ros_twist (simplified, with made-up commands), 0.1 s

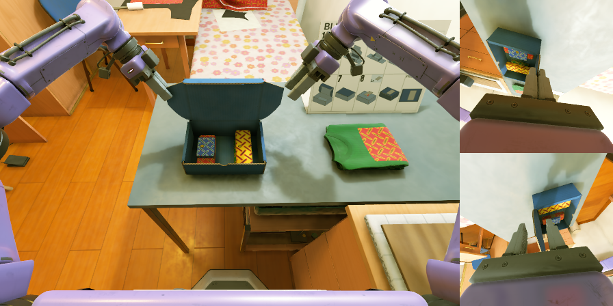R 603 -174 192, -8 52 -85, -99 2 11, 40. L 605 182 176, -11 -50 -86, 99 0 -12, 6. Base. Head 0 55. Camera 121 0 571, 57 0 -82, 0 -100 0

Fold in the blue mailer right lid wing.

right_twist: {linear: {x: 0.001, y: 0.058, z: -0.026}, angular: {x: 0.00, y: 0.00, z: 0.00}}
right_gripper: {position: 0.040}
left_twist: {linear: {x: 0.000, y: 0.000, z: 0.000}, angular: {x: 0.00, y: 0.00, z: 0.00}}
left_gripper: {position: 0.000}
cmd_vel: {linear: {x: 0.000, y: 0.000}, angular: {z: 0.00}}
head: {pan: 0.00, tilt: 0.00}
